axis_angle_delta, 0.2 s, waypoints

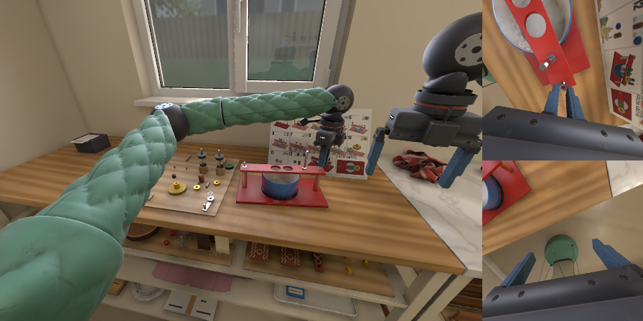R 557 -149 261, 0 0 -100, 0 -100 0, 110. L 793 -16 140, 0 0 -100, 94 -34 0, 14. Base. Camera 148 32 462, 82 33 -48, 37 -93 -1

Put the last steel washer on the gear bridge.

right position: 0.0 0.0 0.0
left position: 0.0 0.0 -0.1; gripper: 1.1
